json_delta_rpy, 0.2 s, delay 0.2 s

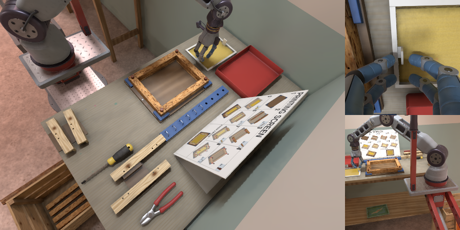R 688 572 872, 0 0 -100, 2 100 0, 20, tips 19 -18 146, 18 18 147, -18 18 146, -18 -18 147. Base. Camera 1036 -15 1505, -27 35 -90, 65 75 10

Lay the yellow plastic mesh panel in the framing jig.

{"arm": {"position": {"x": 0.3, "y": -0.3, "z": -5.0}}}
